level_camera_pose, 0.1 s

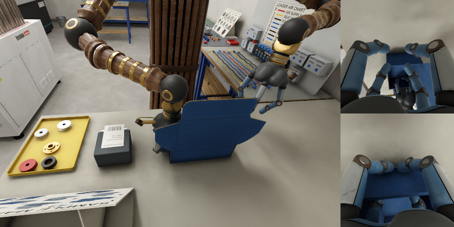R 23 530 425, -1 100 7, 64 -5 77, 25, tips 0 -24 173, 19 -5 171, -3 20 172, -21 3 172. L 366 392 536, -16 98 -16, 82 4 -57, 55, tips 0 37 179, 37 0 179, 0 -37 179, -37 0 179. Base. Camera 549, 4 64 76, 100 -6 0
R506632356499600507564495577025t500500500i500500500m500500500r500500500 L591598384484598484582504443055t500500500i500500500m500500500r500500500 B500500500

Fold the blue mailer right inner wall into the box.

R506633356499600507564495577049t500489505i516504507m502515505r484497506
